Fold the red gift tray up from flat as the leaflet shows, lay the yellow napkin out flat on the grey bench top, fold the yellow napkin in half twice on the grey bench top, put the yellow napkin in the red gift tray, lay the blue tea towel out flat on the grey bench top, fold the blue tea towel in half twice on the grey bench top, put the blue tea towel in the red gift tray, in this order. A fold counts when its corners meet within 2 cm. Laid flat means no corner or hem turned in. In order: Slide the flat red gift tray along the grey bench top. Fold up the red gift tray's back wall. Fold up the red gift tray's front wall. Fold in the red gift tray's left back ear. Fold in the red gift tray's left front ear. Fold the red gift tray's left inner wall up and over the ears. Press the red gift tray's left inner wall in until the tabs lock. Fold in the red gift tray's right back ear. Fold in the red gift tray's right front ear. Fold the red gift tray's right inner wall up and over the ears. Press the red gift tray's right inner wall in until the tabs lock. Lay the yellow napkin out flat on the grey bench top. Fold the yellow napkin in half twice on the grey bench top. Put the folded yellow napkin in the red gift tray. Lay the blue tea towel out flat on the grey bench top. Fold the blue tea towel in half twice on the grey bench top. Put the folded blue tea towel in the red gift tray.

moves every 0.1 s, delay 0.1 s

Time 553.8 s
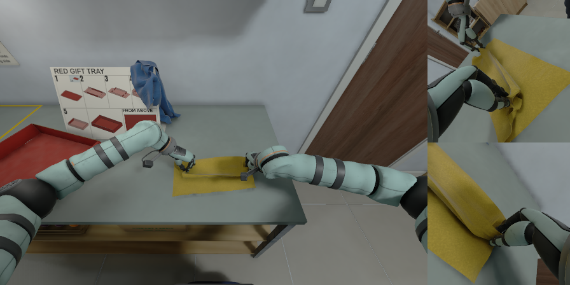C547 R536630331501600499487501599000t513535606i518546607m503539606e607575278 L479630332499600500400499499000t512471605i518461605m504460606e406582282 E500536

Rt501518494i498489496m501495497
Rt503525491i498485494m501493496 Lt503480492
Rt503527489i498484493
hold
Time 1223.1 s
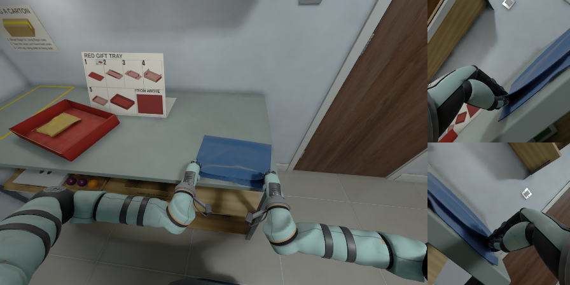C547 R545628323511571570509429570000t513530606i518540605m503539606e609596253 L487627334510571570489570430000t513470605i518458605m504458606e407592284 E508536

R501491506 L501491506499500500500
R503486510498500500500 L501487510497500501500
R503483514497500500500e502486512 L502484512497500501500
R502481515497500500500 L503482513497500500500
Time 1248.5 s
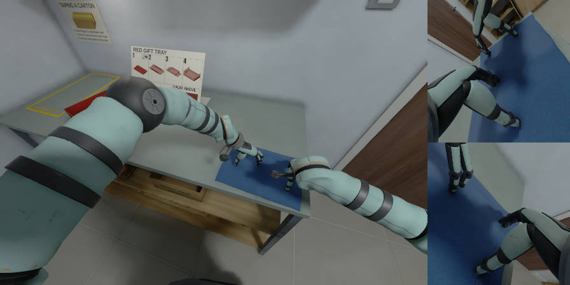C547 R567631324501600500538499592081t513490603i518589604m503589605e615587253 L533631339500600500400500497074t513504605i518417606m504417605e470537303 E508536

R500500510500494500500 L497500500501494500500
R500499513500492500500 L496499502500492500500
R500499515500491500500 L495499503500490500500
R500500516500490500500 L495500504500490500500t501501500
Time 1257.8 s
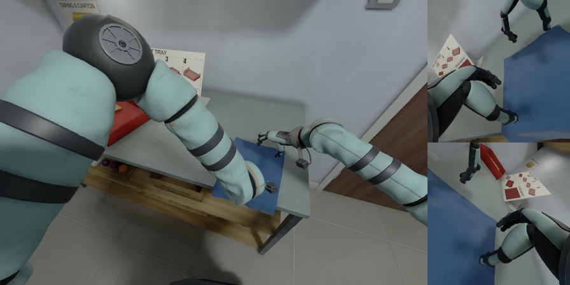C547 R549614341494597524430479568061t513503605i517576605m504577605e614582258 L517615321501598518502518402062t513498605i518424605m504424605e469519298 E508536

R492498480506511504500 L487497493506503500500e467530520
R492498480506511504500 L487498493506502500500e453551526
R491499481506512503500 L487498495507502500500e453560521
R491499482506512503500 L487498496508502499500e459558512
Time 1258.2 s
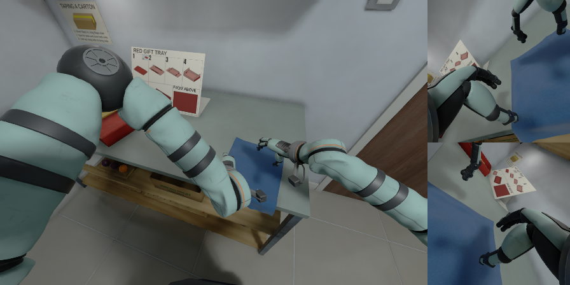C547 R545613333493594533444469577061t513503605i518576605m504577605e615591250 L511613319502596527499527404062t513498605i518424605m504424605e452536307 E508536

R493498481506512503500 L487498495508502499500e466552505
R494499481506512503500 L487499493508502500500e472546500
R493499481506512503500 L487500493508502500500e476540497
R492498481506512503500 L488500493508502499500e479534495
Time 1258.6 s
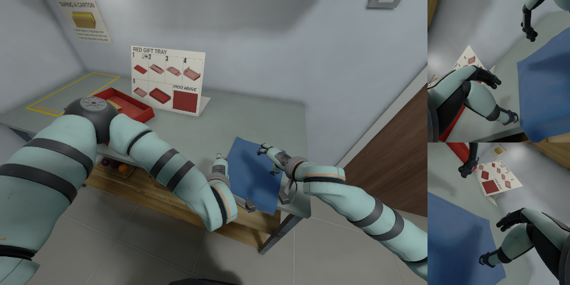C547 R543613325496590543461459583061t513503605i518576605m504577605e609603242 L506612317503592538495538408062t513498605i518424605m504424605e439556308 E508536

R492499482506512503500 L487500493508502500500e481529494
R492499482506512504500 L487499493507502500500e483523494
R492499481506512503500 L488499493507502500500e484518494
R493499482506512503500 L488499493508502500500e485516494
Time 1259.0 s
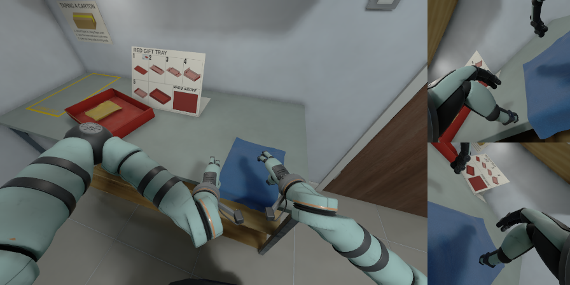C547 R540613318499586551479450584061t513503605i518576605m504577605e600615233 L501612315505588548493548412062t513498605i518424605m504424605e432566305 E508536

R492498482506512503500 L488498493508502500500e486513494
R492498481506512503500 L487498493507502500500
R492498482506512503500 L488498493507503500500e487509495
R493499483506511503500 L489499494507502500500
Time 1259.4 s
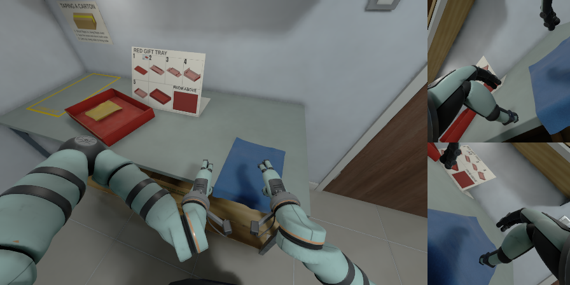C547 R537612311504582558495442582061t513503605i518576605m504577605e591621226 L496612313507583556490556418062t513498605i518424605m504424605e427571303 E508536

R494499486505509502500 L491499495505502500500e490508495
R496499489503507502500 L494499496504501500500
R498499494502504501500 L497499497
hold
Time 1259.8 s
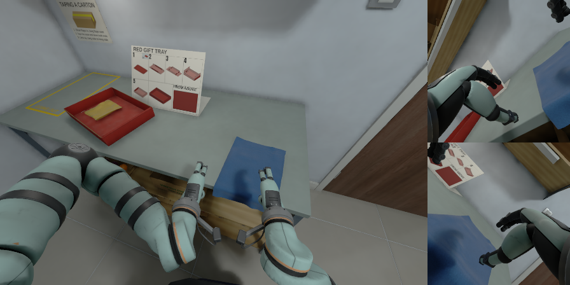C547 R535611305510578562509437577061t513503605i518576605m504577605e582625219 L493611311509578562488563423062t513498605i518424605m504424605e422574301 E508536

hold
R501499499
hold
hold
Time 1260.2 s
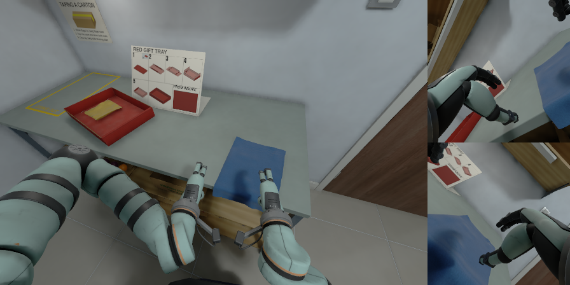C547 R535611305510577563510436577061t513503605i518576605m504577605e581625218 L492611311509578562488563423062t513498605i518424605m504424605e422574301 E508536

hold
R501499499 L501499499
hold
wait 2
B499502495
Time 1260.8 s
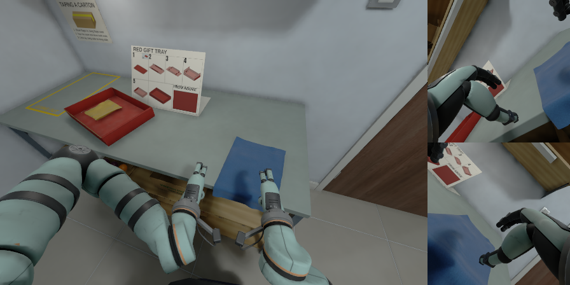C547 R535612305510577563510436577061t513503605i518576605m504577605e582625218 L493611311509578562488563423062t513498605i518424605m504424605e422575301 E508536

B496508482
B493515464
B491521451
R497498498 B489523446
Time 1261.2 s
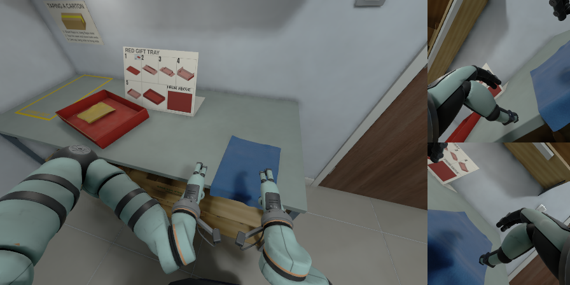C547 R535612305510577563510436577061t513503605i518576605m504577605e580625215 L492611311509578562488563423062t513498605i518424605m504424605e422575301 E508536

B490522449
B492517461
B496509478
hold
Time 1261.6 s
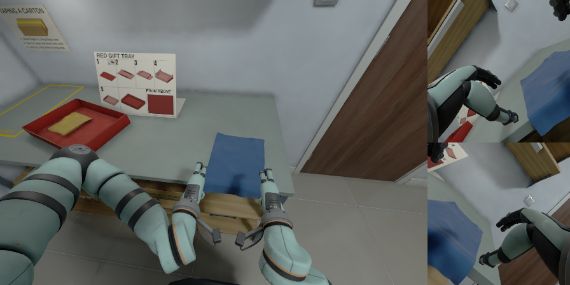C547 R535612305511577563510436577061t513503605i518576605m504577605e583625218 L493611311509578562488563423062t513498605i518424605m504424605e424575302 E508536

hold
hold
hold
hold
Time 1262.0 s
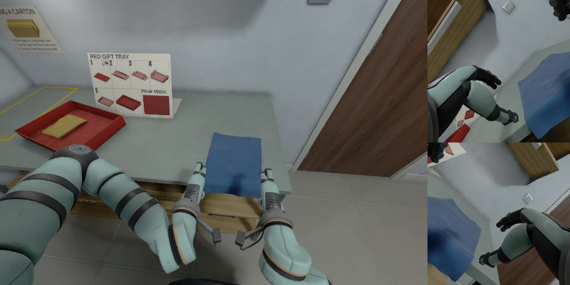C547 R535612305510577563510437577061t513503605i518576605m504577605e581625218 L492611311509578562488563423062t513498605i518424605m504424605e422574300 E508536

hold
hold
L501499499
R500502497502500500500 L500502496502500500500
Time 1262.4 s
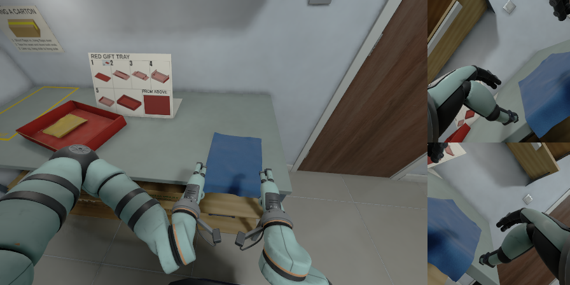C547 R535612305510577563510436577061t513503605i518576605m504577605e582625218 L493611311509578562488563423062t513498605i518424605m504424605e422575301 E508536

R499505494505499499500 L500505493505500499500
R498509491508499499500 L500507491508501499500e499523490
R498512489510499499500 L501510489510501499500
R497513488511498499500 L501513487511501498500e500527486
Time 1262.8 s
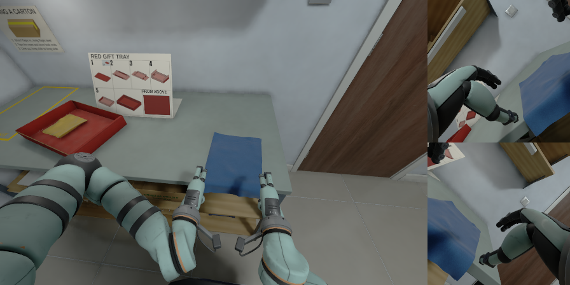C547 R535614303511573568509431572061t513503605i518576605m504577605e585625215 L493613309510573567488568428062t513498605i518424605m504424605e422581298 E508536

R497513488511498499500 L501514487511501498500
R498514490510498499500 L501515488511502499500e501521486
R499515491510498499500 L500516491511502499500
R499517494511499499500 L500517494511501498500e501517488
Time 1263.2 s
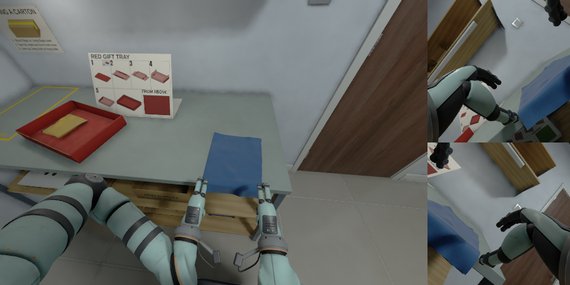C547 R533620299510560579506420560061t513503605i518576605m504576605e591623209 L493619304513561578489579440062t513498605i518424605m504424605e422593292 E508536

R498519497511499499500 L501519497510501498500
R498520499511499499500 L501520498510501498500e503516488
R498520499510499499500 L501519498510501498500
R498515499508499499500 L501515498508501499500e502513489
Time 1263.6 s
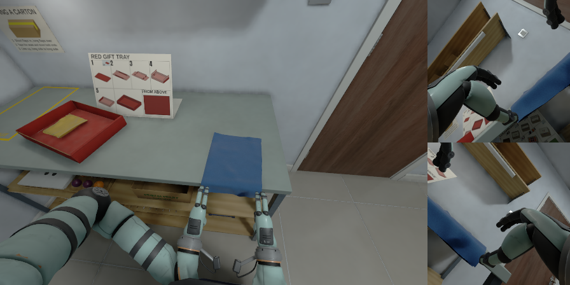C547 R533629298509544589503410544061t513503605i518576605m504576605e591622208 L494629303516545588491589456062t513498605i518424605m504424605e424602285 E508536

R498510499506499500500 L500510499506501499500
R499505499 L500505499
hold
hold
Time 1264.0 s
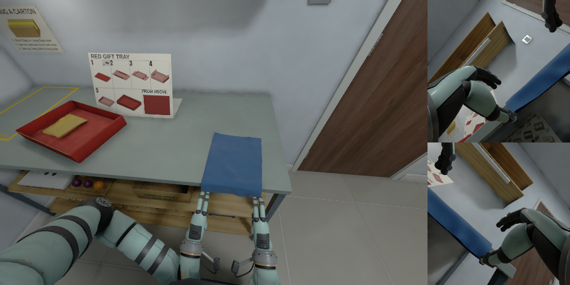C547 R532633298508537592502407537061t513503605i518576605m504576605e590623209 L494633303517538591492593463062t513498605i518424605m504424605e424604282 E508536

hold
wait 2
L499498500
hold
L500499500
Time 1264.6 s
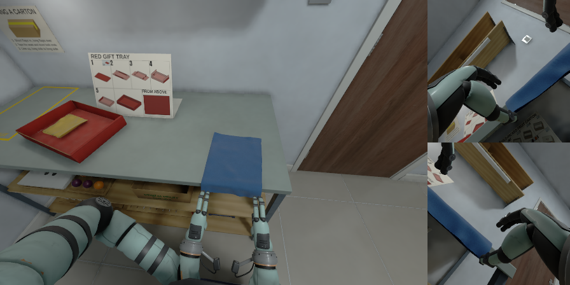C547 R532633298508538592502407538061t513503605i518576605m504576605e590623209 L494633303517538591492592463062t513498605i518424605m504424605e424604283 E508536

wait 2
R500499500t500498500i500502500m500502500 Lt500502500i500498500m500498500
R500500502501500500500 L500499501501500500500
R500500503502500500500 L501501503502500500500
R500500504503500499500 L501501504503500500500
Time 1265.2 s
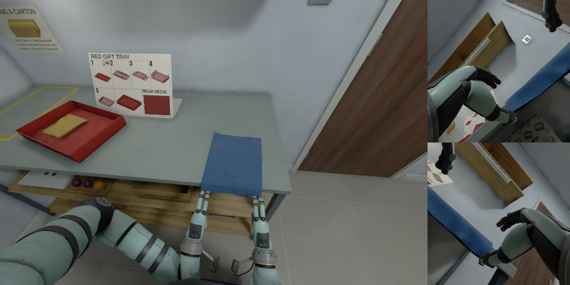C547 R532634299508537593502407537064t513501605i518578605m504578605e590623209 L494633304517537591492593464065t513499605i518422605m504422605e424604283 E508536

R500501504503500499500 L501501505
R500501504502500500500 L501501504502500499500
R501501505502500500500 L500501504503500499500
R500501504503500500500 L500501504e500503497
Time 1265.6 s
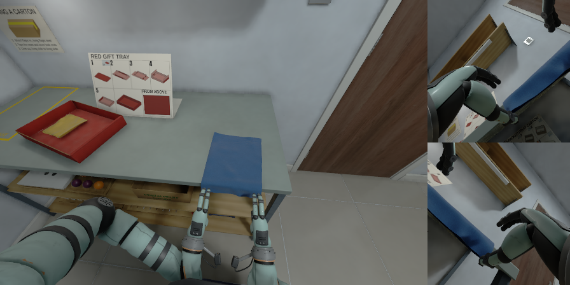C547 R532635301509533594502406533065t513501605i518578605m504578605e589623212 L494634306517533593493594468065t513500605i518422605m504422605e425604283 E508536

R500501504 L501500504502500500500
R500501504502500500500 L501500503503500500500
R501502504503500500500 L501500503
R501501504503500500500 L501501504502500499500
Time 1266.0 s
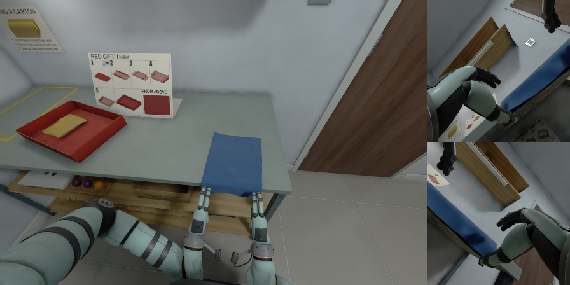C547 R533636304509529595502404529065t513501605i518578605m504578605e588624214 L495635308517530594493595471065t513500605i518422605m504422605e426605282 E508536

R500501504502500500500 L501501504503500499500
R500501504502500500500 L500501504
R500501504502500499500 L500501504502500500500
R500501504502500499500 L501501504503500500500
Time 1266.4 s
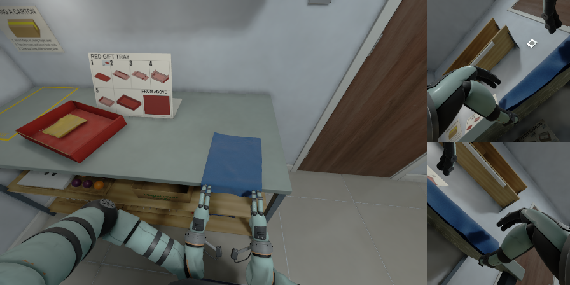C547 R533637306509526596501403526065t513501605i518578605m504578605e587624216 L495635311518526595494596474065t513500605i518422605m504422605e427606282 E508536

R500501505502500500500 L501500504e500502497
R501500505 L500499504
R501499504 L500499504
R500498504 L501499505
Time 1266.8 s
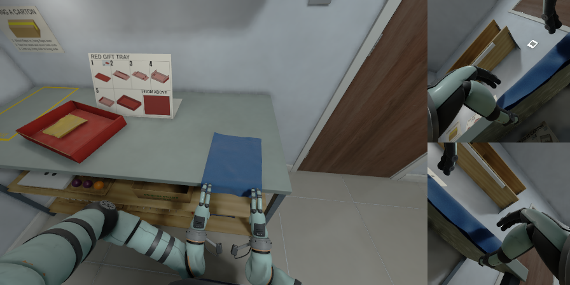C547 R533637308509524597501403524065t513501605i518578605m504578605e586624217 L496636312518525595494597476065t513500605i518422605m504422605e427606281 E508536

R500499505 L501499505
R501499505 L500499505
R501499505 L500499504
R500499504 L501498504e499501499
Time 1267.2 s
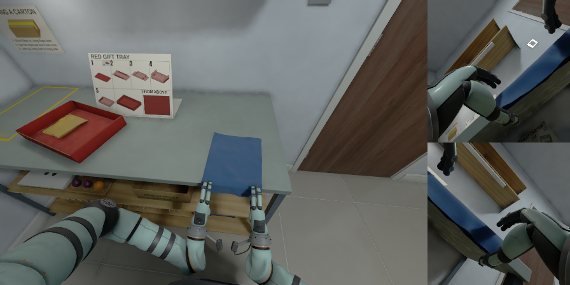C547 R533638311509524597501403524065t513501605i518578605m504578605e586624219 L496636315518525595494597476065t513500605i518422605m504422605e427605282 E508536

R500498504 L501498505
R501498505 L500499505
R501499505 L500498505
R501499505 L501498505
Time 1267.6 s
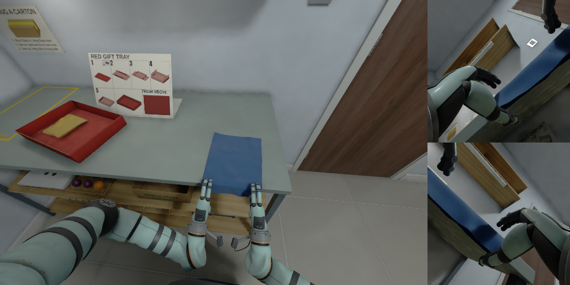C547 R534637313509524597501403524065t513501605i518578605m504578605e585624221 L496636318518525595494597476065t513500605i518422605m504422605e427605282 E508536

R501498505 L501498505
R501498504 L500498504
R501499504 L500499504e499502498
R500499505 L500499504
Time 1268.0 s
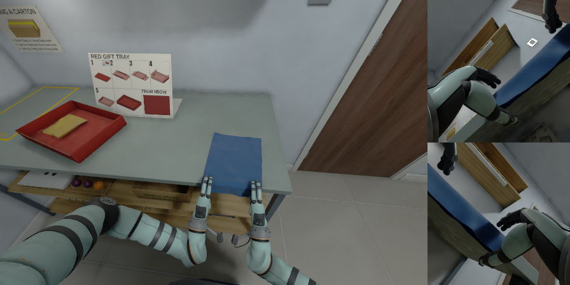C547 R534637315509524597501403524065t513501605i518578605m504578605e585624222 L497636320518525595494597476065t513500605i518422605m504422605e427605283 E508536

R500498503
hold
L500498499
R500499499
hold
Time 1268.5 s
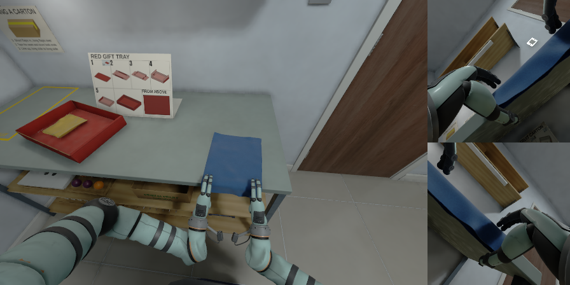C547 R534637316509524597501403524065t513501605i518578605m504578605e585624223 L497636321518525595494597476065t513500605i518422605m504422605e427605282 E508536

R500497499 L500497500
R500495499 L500495499
R500493499 L500494499
R500493499e503498503 L500494499e496501497
R500493499 L500494499
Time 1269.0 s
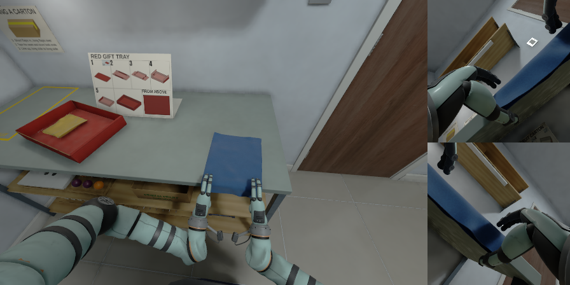C547 R534636316509524597501403524065t513501605i518578605m504578605e585624223 L497635321517525595494597476065t513500605i518422605m504422605e426604283 E508536

R499493498 L500494498
R499494497 L500494497
R500494497 L500494497e496502496
R500494497 L499494497
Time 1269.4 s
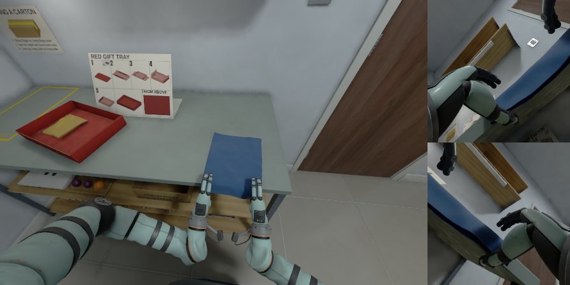C547 R534634316509524597501403524065t513501605i518578605m504578605e587623223 L497633320518525595494597476065t513500605i518422605m504422605e424605281 E508536

R500494496 L499493496
R500494496 L500494496
R500493497 L500494497e497502497
R500493497 L500493497
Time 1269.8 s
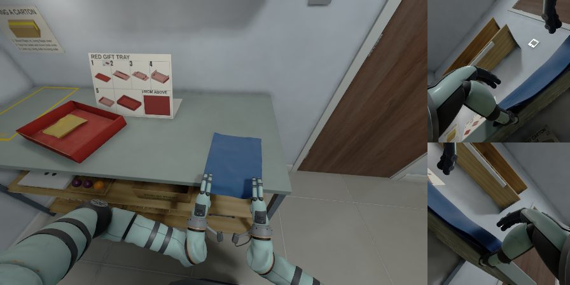C547 R534632315509524597501403524065t513501605i518578605m504578605e588623222 L496631319518525595494597476065t513500605i518422605m504422605e423605281 E508536

R499493497 L499493497
R499493498 L500493498
R500494498 L500493497e497502497
R500493497 L500494497
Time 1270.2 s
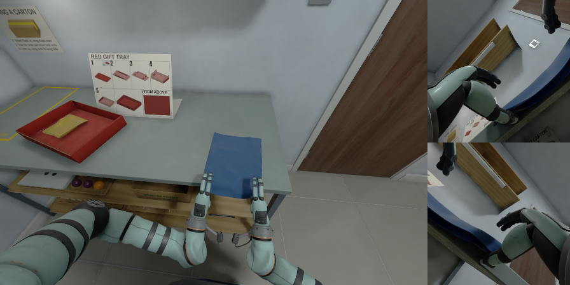C547 R534629314509524597501403524065t513501605i518578605m504578605e589623221 L497628318518525595494597476065t513500605i518422605m504422605e421605280 E508536

R499492497 L500494497
R499493498 L500493498
R500493498 L500493498
R500493497 L500493497
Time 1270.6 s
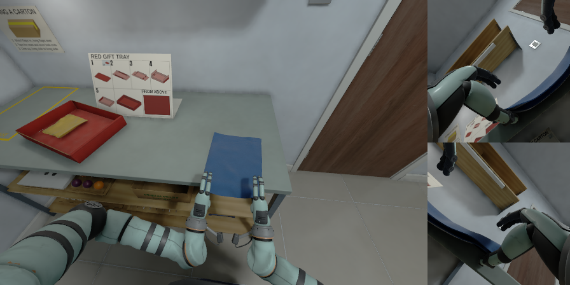C547 R534627313509524597501403524065t513501605i518578605m504578605e589623221 L496626317517525595494597476065t513500605i518422605m504422605e420605280 E508536

R500494497 L500493497
R500494498 L500494498
hold
L500498499
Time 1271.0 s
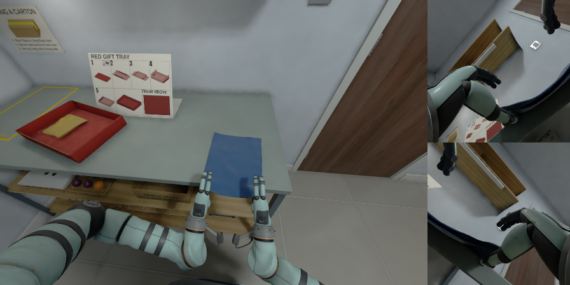C547 R534625312509524597501403524065t513501605i518578605m504578605e590622220 L496624317518525595494597476065t513500605i518422605m504422605e420604280 E508536

R500499499 L500498499
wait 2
R500498499
R500494499 L499495500
R500490499 L499491501
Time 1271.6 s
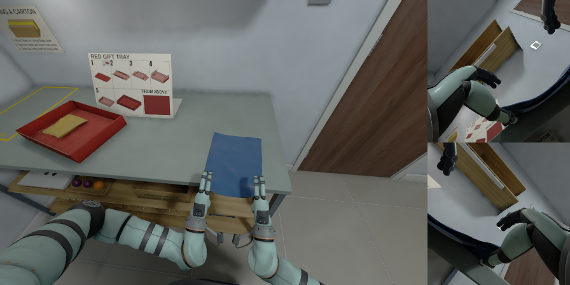C547 R534624312509524597501403524065t513501605i518578605m504578605e590622220 L496623317518525595494597476065t513500605i518422605m504422605e419604281 E508536

R500492502 L499492503
R501496505 L500496505
R501498504
R500498501
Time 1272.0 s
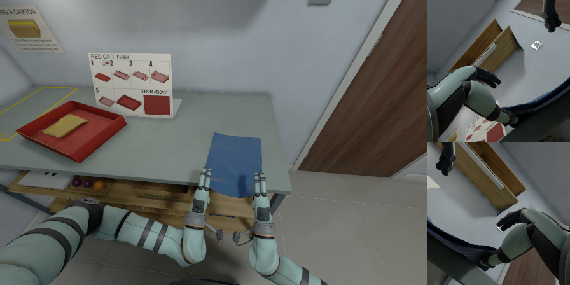C547 R534622314509524597501403524065t513501605i518578605m504578605e590622221 L496621319517525595494597476065t513500605i518422605m504422605e419603282 E508536

L500498499
hold
hold
R500502499t500502500i500498500m500497500 L500502498t500498500i500502500m500503500
R500505498t500507500i500492500m500492500 L499505498t500492500i500508500m500509500
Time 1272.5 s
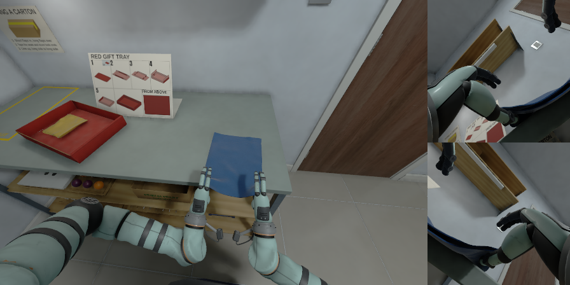C547 R534622314509524597501403524065t513501605i518578605m504578605e590622221 L496621319518525595494597476065t513500605i518422605m504422605e419603282 E508536

R500506497t500511500i500489500m500488500 L499506498t500489500i500512500m500512500
R499506497t500511500i500489500m500488500 L500506497t500489500i500511500m500512500
R499506498t500510500i500489500m500488500 L500506497t500490500i500511500m500512500e504503499
R500505498t500510500i500490500m500495500 L499506498t500490500i500505500m500505500
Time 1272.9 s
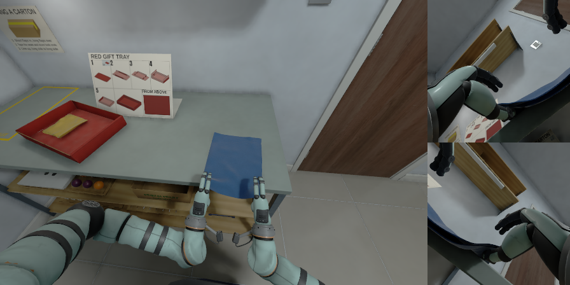C547 R534625313509524597501403524043t513511605i518567606m504566605e589623221 L496624318518525595494597476043t513489605i518434605m504434605e419604280 E508536

R500503498t500508500i500494500m500495500 Lt500491500i500505500m500505500
Rt500503500i500496500m500496500 Lt500497500i500504500m500503500
Rm500499500 Li500502500m500501500
Rt500506498i500493499m500497499 Lt500495499i500505499m500502500
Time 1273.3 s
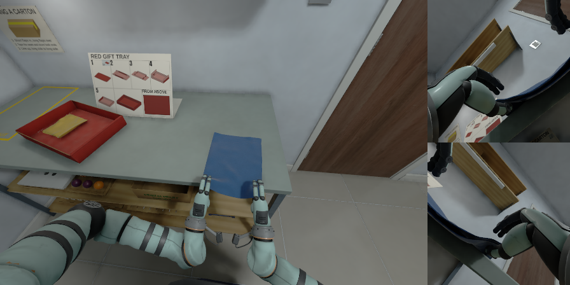C547 R534627313509524597501403524028t513519605i517559606m504559605e589623220 L496626317518525595494597476028t513481605i518440606m504441605e420605280 E508536

Rt500503499i500498499 L500499499t500498500i500501500
Rt500501500i500501500m500499500 Lt500494498i500505499m500502499
Lt500501500i500499500m500501500
Lt500501500
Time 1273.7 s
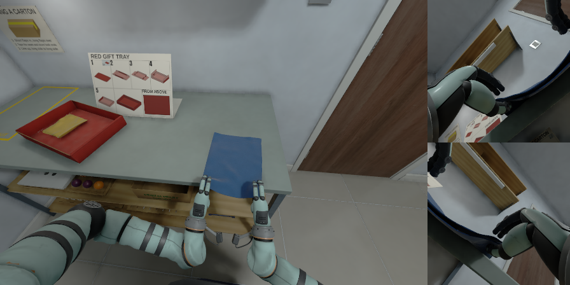C547 R534627313509524597501403524024t513521604i518557605m504558605e589623220 L496626317518525595494597476021t513477604i518444605m504442605e420605280 E508536

hold
hold
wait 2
R499501497t500505500i500495500m500495500 L500501499t500496500i500504500m500505500
R499503495 L500503500
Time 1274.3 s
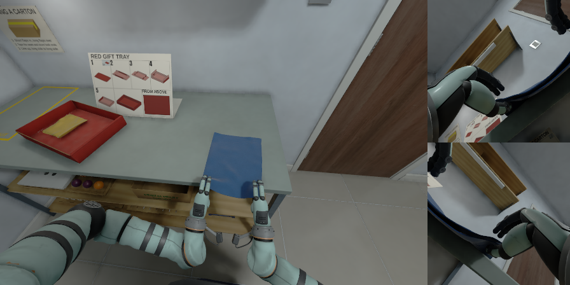C547 R534627313509524597501403524025t513521605i518558605m504558605e589623220 L496626317518525595494597476024t513479604i518442605m504443605e420605280 E508536

R499504494t500505500i500495500m500495500 L500504500t500496500i500504500
R499504495t500505500i500494500m500495500 L500504499t500496500i500504500m500505500
Rt500504500i500495500m500495500 Li500504500m500505500
Rt500505500i500494500m500495500 Lt500497500i500504500m500505500
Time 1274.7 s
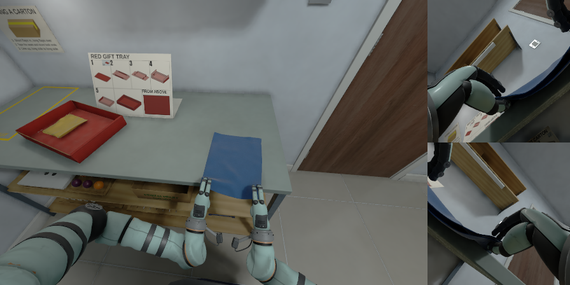C547 R533629311509524597501403524011t513527605i518550606m504551605e588623219 L496628317518525595494597476012t513474604i518448605m504450605e421606279 E508536

R500499499t500505500i500494500m500495500 Lt500496500i500504500m500505500
Rt500505500i500494500m500495500 Li500504500m500505500
Rt500505500i500494499m500495500 Lt500496500i500504500m499505500
Rt500505500i500493499m500495500 Lt500496500i500505500m499505500
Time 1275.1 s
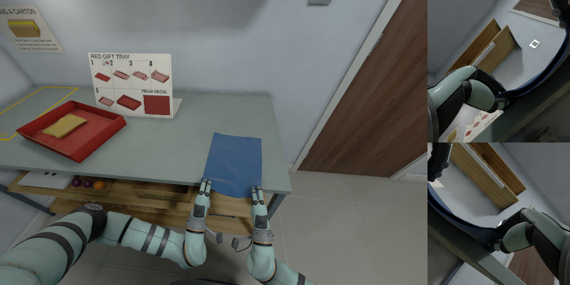C547 R533629311509524597501403524001t513532605i518544606m504545606e588623219 L496628318518525595494597476004t513470604i518452605m504455605e421606279 E508536

Rt500506500i500494498m500494500 Lt500496500i500505500m500505500
Rt500508499m500494499 Lt500495500i500505500m500506500
Rt500510497i499495498m500496498 Lt500494500i500506499
Rt502518494i499491496m500494496 Lt500498499i500507498
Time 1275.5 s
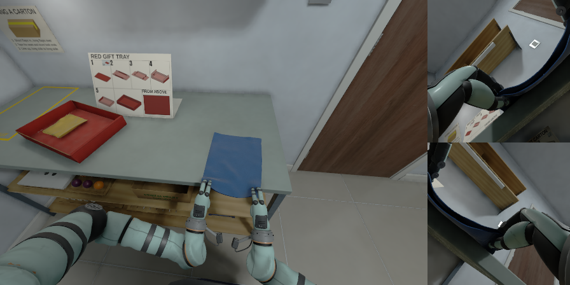C547 R533629311509524597501403524000t512530606i518542605m503542607e588623219 L496628318518525595494597476001t513470606i518455606m503459607e421606279 E508536

Rt503525490i498487494m501492495 Lt500491497m501505497
Rt503526490i498487494 Lt501483494i499510496m501508495
Rm501492496 Lt502476491i498513494m501509494
Lt502475491i498514494
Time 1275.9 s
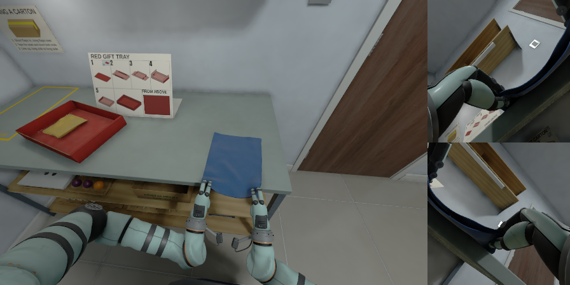C547 R533629311509524597501403524000t512532606i519541605m504542606e588623219 L496628318518525595494597476000t513471606i519457606m501459607e421606279 E508536

Lt502476491m503509495
hold
hold
Lm500510495
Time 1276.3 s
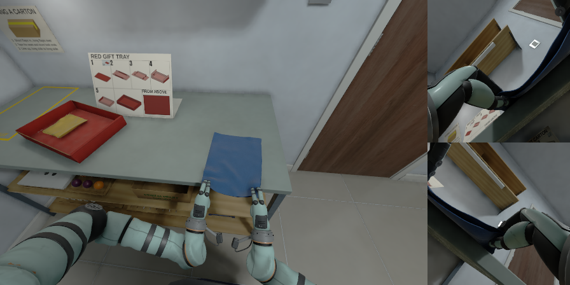C547 R533629311509524597501403524000t512532606i519541605m503542606e588623219 L496628318518525595494597476000t513470606i514457605m505459607e421606279 E508536

hold
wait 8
R501493501497500500500 L501493501498500500500
R501488502495500500500e506497503 L501487502495500500500
R500486503494500501500 L500486501494500501500
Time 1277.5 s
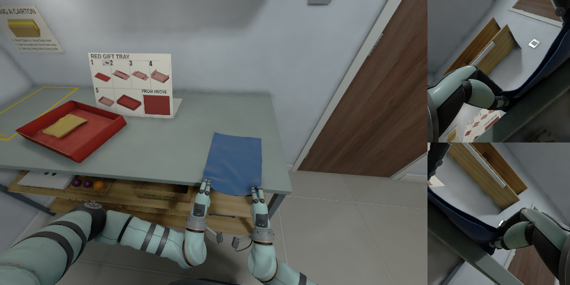C547 R534627311509528596501404528000t512532606i519541605m503542606e590623219 L496626318518529594494596472000t513470606i514457605m504459607e420604280 E508536

R500486503494500501500 L499486501494500501500
R501486502494500500500 L499485502494500501500e496489509
R501485502494500500500 L500485502494500501500
R501481503492500501500 L501481502492500502500
